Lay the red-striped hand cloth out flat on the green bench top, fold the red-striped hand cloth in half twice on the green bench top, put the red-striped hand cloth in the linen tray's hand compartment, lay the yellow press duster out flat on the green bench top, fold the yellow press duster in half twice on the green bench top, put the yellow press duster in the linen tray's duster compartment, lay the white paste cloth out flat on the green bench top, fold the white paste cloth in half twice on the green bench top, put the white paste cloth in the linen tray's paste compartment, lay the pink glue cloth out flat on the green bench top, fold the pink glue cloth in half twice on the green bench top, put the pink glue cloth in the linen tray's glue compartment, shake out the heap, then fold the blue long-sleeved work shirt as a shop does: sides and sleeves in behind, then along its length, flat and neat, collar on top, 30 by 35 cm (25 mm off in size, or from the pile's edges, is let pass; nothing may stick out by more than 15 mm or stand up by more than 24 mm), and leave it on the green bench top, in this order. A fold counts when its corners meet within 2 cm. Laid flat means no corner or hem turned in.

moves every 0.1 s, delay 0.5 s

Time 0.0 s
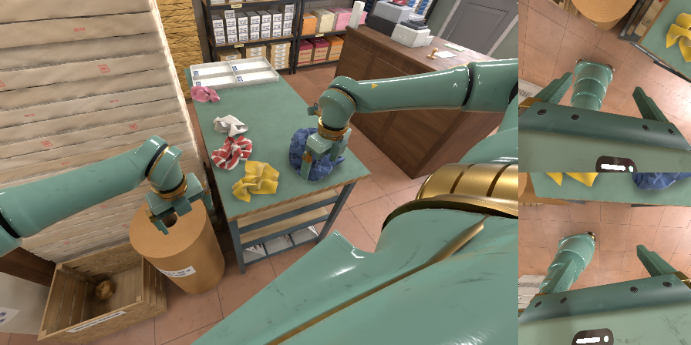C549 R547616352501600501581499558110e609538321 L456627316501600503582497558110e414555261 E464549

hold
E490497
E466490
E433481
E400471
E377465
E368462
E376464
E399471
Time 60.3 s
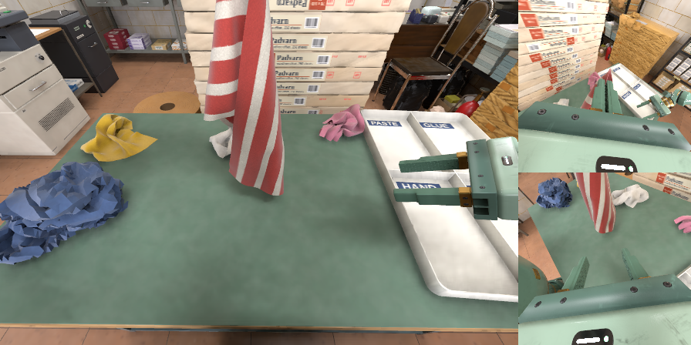C548 R562568305429557542552500586060e643539224 L497492339575533558561500421002e402516288 E500548

R497500499500502499500 L499497502500495500500
R495501498500503499500 L498495504499490501500
R494502498499504499500 L498495505499489501500
R494501498499505499500 L498495506499489501500
R495501499 L498495506499488501500
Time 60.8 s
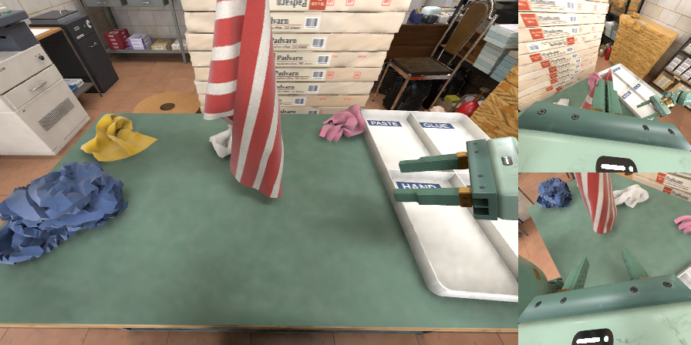C548 R562568305429557542552500586060e643539224 L497492339575533558561500421002e402516288 E500548

R496500499500502500500 L498495505499488501500
R499500499
L499499501500497500500
hold
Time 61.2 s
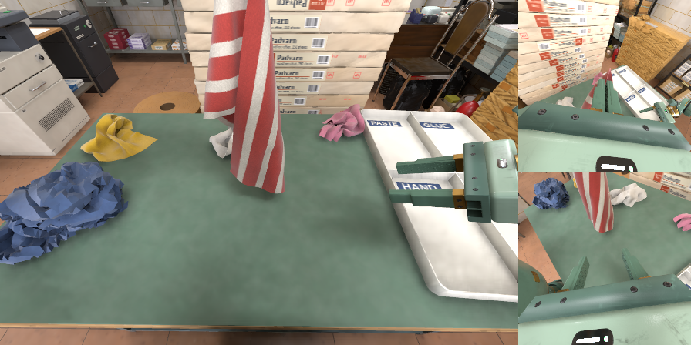C548 R559568305433558545556500583060e643539225 L496490342566534567571500430002e404511288 E500548

hold
hold
hold
L500499499
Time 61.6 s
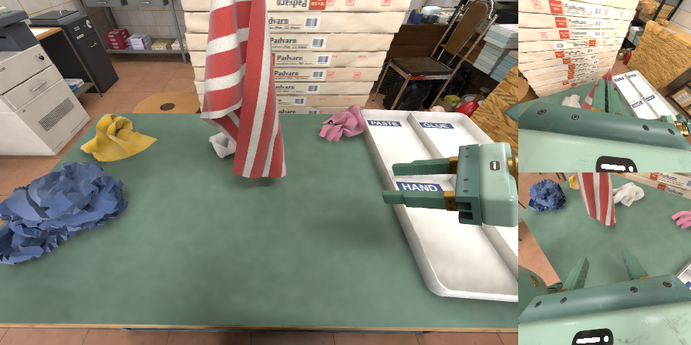C548 R558568305434558547558500581060e643539226 L495489343557536574579500439002e406507287 E500548

hold
hold
hold
hold
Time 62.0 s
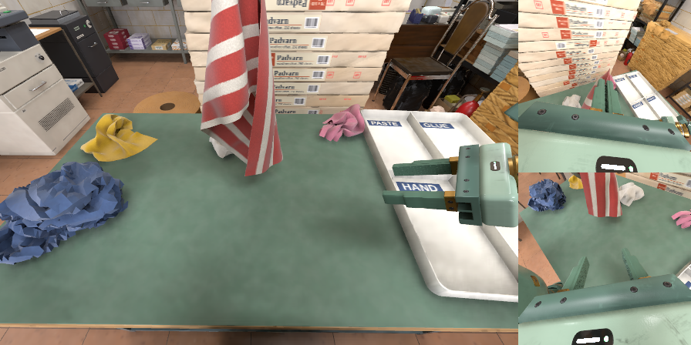C548 R558568304434558547558500581060e643539226 L495489343556536574580500440002e406507287 E500548

hold
hold
hold
hold
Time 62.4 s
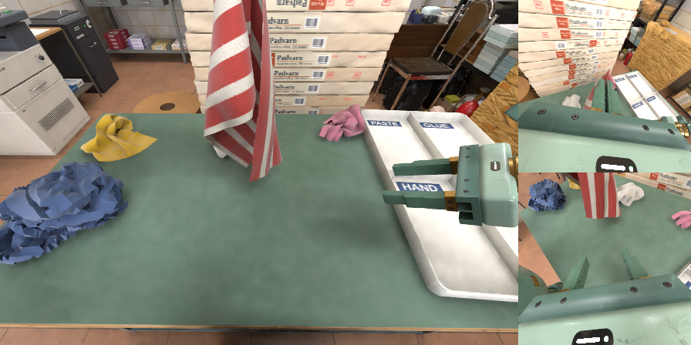C548 R558568304434558547558500581060e643539226 L495489343557536574580500440002e406507287 E500548

hold
hold
hold
hold
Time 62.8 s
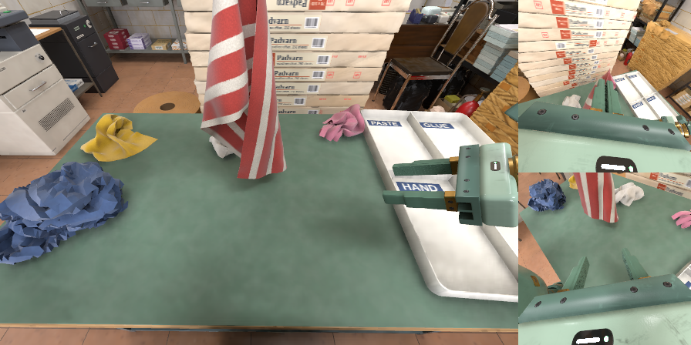C548 R558568304434558547558500581060e643539226 L495489343557536574580500440002e406507287 E500548

hold
hold
hold
hold
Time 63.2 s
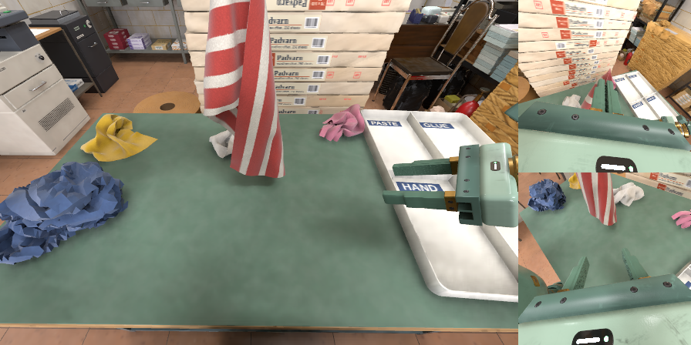C548 R558568304434558547558500581060e643539226 L495489343557536574580500440002e406507287 E500548

hold
hold
hold
hold
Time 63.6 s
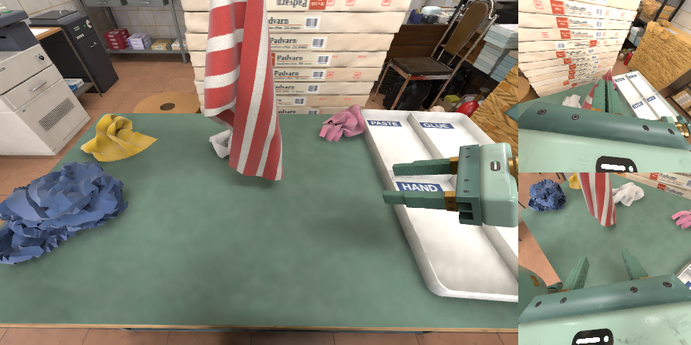C548 R558568304434558547558500581060e643539226 L495489343557536574580500440002e406507287 E500548

hold
hold
hold
hold
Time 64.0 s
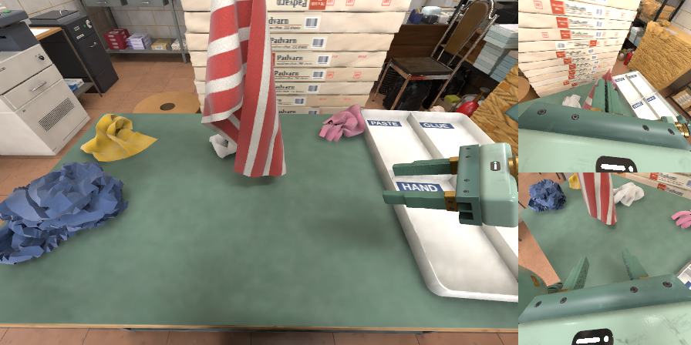C548 R558568304434558547558500581060e643539226 L495489343557536574580500440002e406507287 E500548

hold
hold
hold
hold
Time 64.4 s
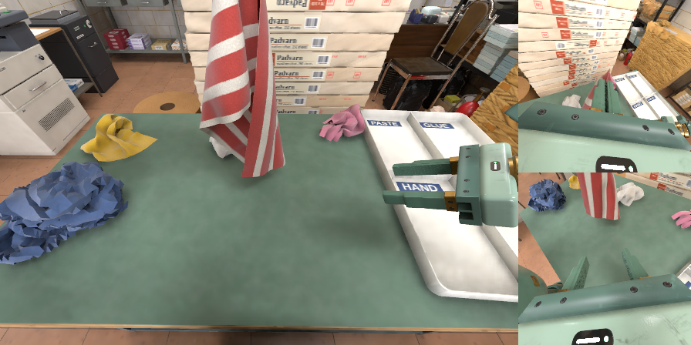C548 R558568304434558547558500581060e643539226 L495489343557536574580500440002e406507287 E500548

hold
hold
hold
hold
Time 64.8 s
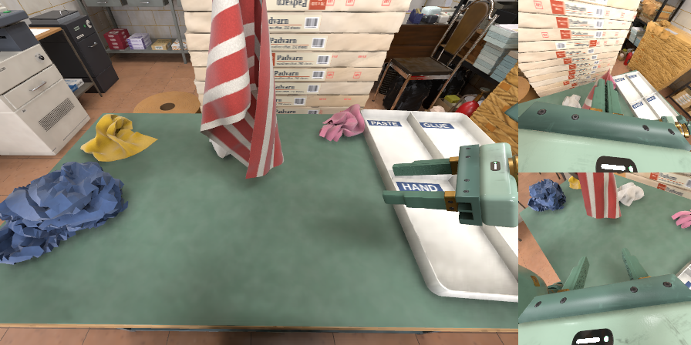C548 R558568304434558547558500581060e643539226 L495489343557536574580500440002e406507287 E500548

hold
hold
hold
hold
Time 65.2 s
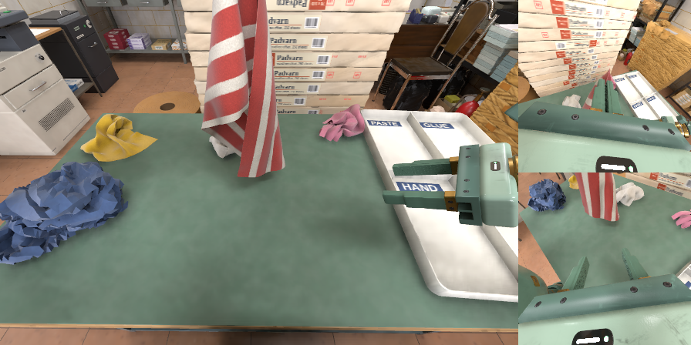C548 R558568304434558547558500581060e643539226 L495489343557536574580500440002e406507287 E500548

hold
hold
hold
hold
